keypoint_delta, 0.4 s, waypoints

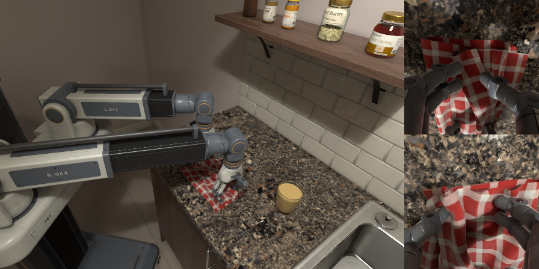R 108 725 588, -2 100 -1, -82 -2 -58, 55, tips 0 -36 145, 12 36 147, -12 36 147. L 17 674 722, -1 100 -1, 86 1 52, 20, tips 0 19 145, 12 -18 147, -12 -18 147. Camera 744, 1 61 79, 100 -2 0

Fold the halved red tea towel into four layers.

R500502500496501497503500502t500501500i500500501m500500500 L532512525496500499503500503t500500500i500499500m500501500
